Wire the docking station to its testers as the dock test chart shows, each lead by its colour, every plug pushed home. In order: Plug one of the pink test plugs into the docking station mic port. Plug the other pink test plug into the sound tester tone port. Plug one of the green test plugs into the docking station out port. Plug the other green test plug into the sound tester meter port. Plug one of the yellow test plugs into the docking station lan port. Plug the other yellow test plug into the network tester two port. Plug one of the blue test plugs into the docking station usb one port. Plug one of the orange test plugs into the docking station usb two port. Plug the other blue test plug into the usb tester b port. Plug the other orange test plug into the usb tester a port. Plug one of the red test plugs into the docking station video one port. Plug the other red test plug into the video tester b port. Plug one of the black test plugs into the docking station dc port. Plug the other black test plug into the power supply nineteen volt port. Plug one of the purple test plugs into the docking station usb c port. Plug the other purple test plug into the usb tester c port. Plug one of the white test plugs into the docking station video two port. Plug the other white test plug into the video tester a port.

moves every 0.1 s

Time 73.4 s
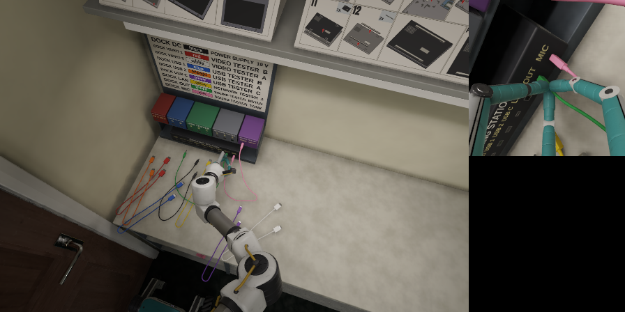C562 R490761384523564574481577439002t500497698i505507700m494507700e513677259

hold
hold
R502500505t500499500i495493498m507492498
R499501501t500493501i502497499m499496499
R497502498t500486502i510502500m491501500
R496502496t500485501i512504500m489504500
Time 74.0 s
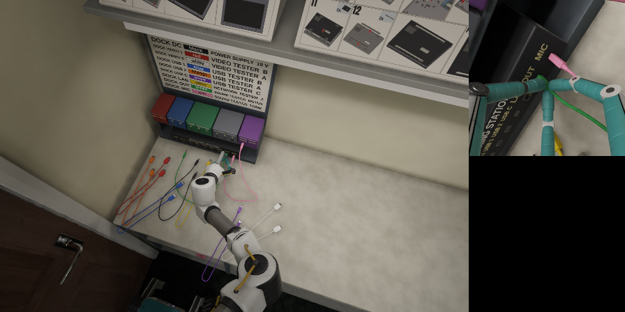C562 R490761384523563574481577440004t500492699i506506699m493506699e513677259

R495498493i511505500m489505500
R494493490i506503500m495502500
R493488488i504502501
R493485489i501501501
R494488492i499500500m501500500
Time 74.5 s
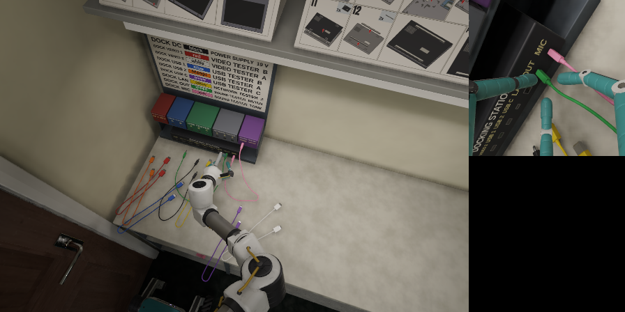C562 R488759380523563574481578440030t500479699i520511700m481510700e516676257

hold
hold
hold
hold
R495488491499499500500t500502500i498499500m502498500
